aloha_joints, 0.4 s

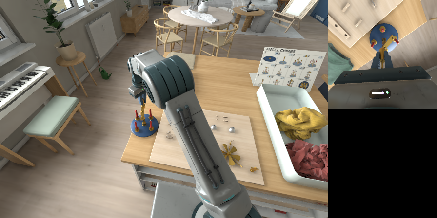R joints -46 43 -14 78 11 61 -25, 535 373 216, -1 0 -100, -83 56 0, 11. Torso joints 613. Base. Head 10 48. Camera 1 164 783, 66 11 -74, 17 -99 0
[-0.811, 0.746, -0.238, 1.356, 0.184, 1.068, -0.435, 0.10, 0.613, 0.000, 0.000, 0.000, 0.173, 0.839]

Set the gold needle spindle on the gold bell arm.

[-0.817, 0.774, -0.215, 1.304, 0.175, 1.087, -0.463, 0.00, 0.613, 0.000, 0.000, 0.000, 0.173, 0.839]
